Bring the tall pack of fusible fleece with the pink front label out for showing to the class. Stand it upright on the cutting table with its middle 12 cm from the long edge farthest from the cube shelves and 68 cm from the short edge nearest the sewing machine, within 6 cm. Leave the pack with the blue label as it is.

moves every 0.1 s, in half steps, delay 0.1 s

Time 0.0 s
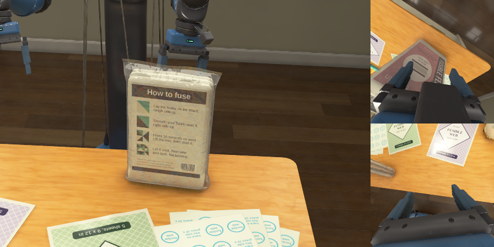C534 R392688561517588457404505472094e389672657 L502686559488596476594519528094e505664646

hold
L503490505495492503500
L508476510488480508500
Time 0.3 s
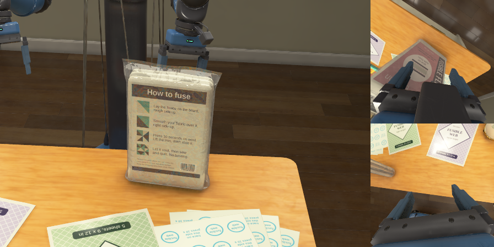C534 R392688561517588457404505472094e389672657 L502686559488596475594519529094e505664646

L515464517487470516500
L518452524488462520500
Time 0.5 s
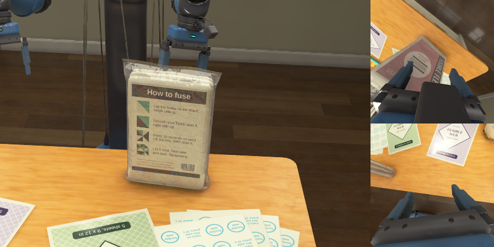C534 R392688560517588457404505472094e389672657 L503683561487594469590525537094e506666648

L525444521493456525500
L530442513499454530500
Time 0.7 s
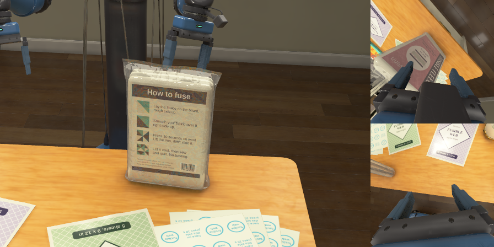C534 R392688561517588457404505472094e389672657 L504679563485592464583532546094e507668651

L536446492503454531500
L538458470507454530500
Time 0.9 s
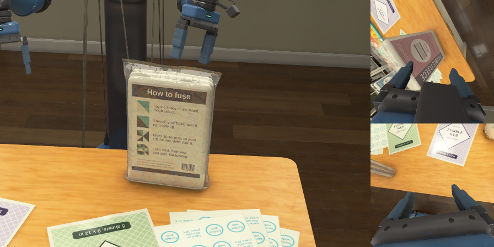C534 R392688561517588457404505472094e389672657 L509671564480589459565543562094e510668651

R500500500 L537468452511456530500
L535478443513456529500
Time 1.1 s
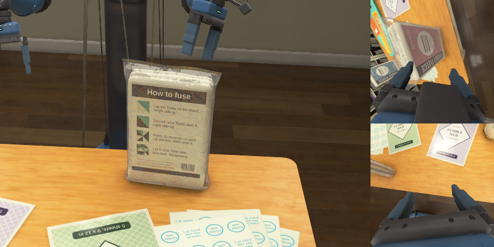C534 R392688561517588456404505472094e389672657 L513666560477588458548547574094e513665648

L533484441517456527500
L531488442521458528500
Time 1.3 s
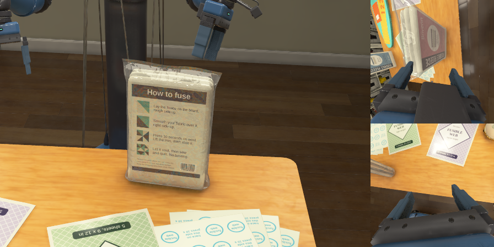C534 R392688561517588457404505472094e389673657 L517664553474588460529547583094e517659643

L528488446524462527500
L527490452526468523500
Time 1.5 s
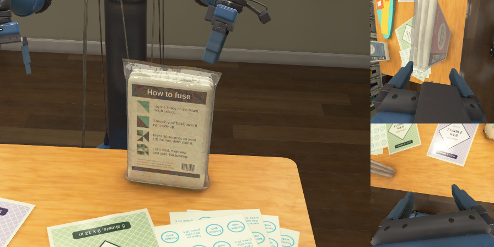C534 R392688561517588457404505472094e389673657 L519663548471588462515543589094e520652638

L519492461527476517500
L515496474527486511500
